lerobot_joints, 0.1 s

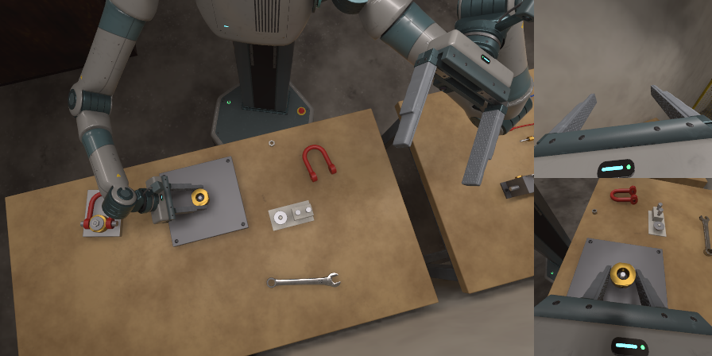R joints 41 33 -42 92 -89 90 -71, 552 -116 927, -25 63 -74, 93 37 0, 55. L joints 66 56 1 140 63 -92 -116, 533 342 1518, 97 -23 -7, -19 -90 40, 128. Torso joints 815. Camera 694 118 1976, -22 -3 -98, -13 99 0
{"right_j1.pos": 40.7, "right_j2.pos": 33.2, "right_j3.pos": -42.2, "right_j4.pos": 91.7, "right_j5.pos": -89.2, "right_j6.pos": 89.7, "right_j7.pos": -70.8, "right_grip.pos": 43, "left_j1.pos": 66.0, "left_j2.pos": 56.4, "left_j3.pos": 0.6, "left_j4.pos": 139.7, "left_j5.pos": 63.4, "left_j6.pos": -91.7, "left_j7.pos": -116.3, "left_grip.pos": 100, "t1.pos": 814.6}

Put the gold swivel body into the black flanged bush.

{"right_j1.pos": 39.9, "right_j2.pos": 33.0, "right_j3.pos": -42.5, "right_j4.pos": 90.5, "right_j5.pos": -89.8, "right_j6.pos": 88.9, "right_j7.pos": -72.3, "right_grip.pos": 35, "left_j1.pos": 66.0, "left_j2.pos": 56.4, "left_j3.pos": 0.7, "left_j4.pos": 139.7, "left_j5.pos": 63.5, "left_j6.pos": -91.7, "left_j7.pos": -116.3, "left_grip.pos": 100, "t1.pos": 814.6}
